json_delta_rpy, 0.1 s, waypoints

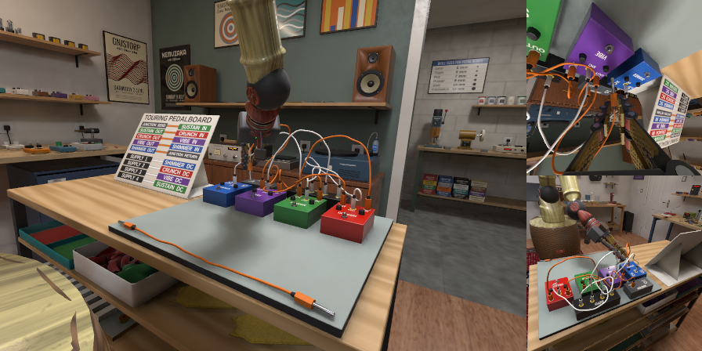R 705 240 145, 56 56 -61, -71 71 1, 12. Camera 120 -207 253, 81 55 -20, 57 -82 4

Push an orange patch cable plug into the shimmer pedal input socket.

{"arm": {"position": {"x": 42.4, "y": 50.1, "z": -8.6}, "rotation": {"roll": 6.1, "pitch": -7.0, "yaw": 1.5}, "grip": 0.00}}
